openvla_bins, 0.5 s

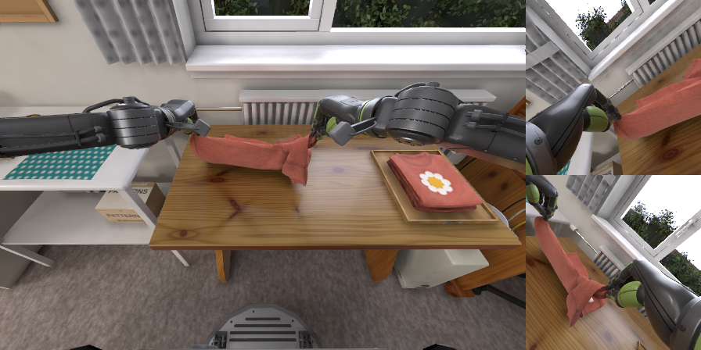R 132 -98 480, -15 35 92, -36 -89 28, 0, tips 16 43 124, 23 54 127, 4 46 124, -13 47 122, -28 49 109. L -183 -118 551, 2 31 95, -7 95 -31, 0, tips 12 -50 121, 21 -45 123, 4 -54 127, -13 -47 121, -28 -49 109. Base. Head 0 49. Camera 512, 0 -66 -75

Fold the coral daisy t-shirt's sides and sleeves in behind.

121 179 133 110 131 118 1 128 128 128 128 128 128 128 128 128 128 128 128 128 128 128 120 184 130 110 128 131 0 128 128 128 128 128 128 128 128 128 128 128 128 128 128 128 128 128 128 128 128
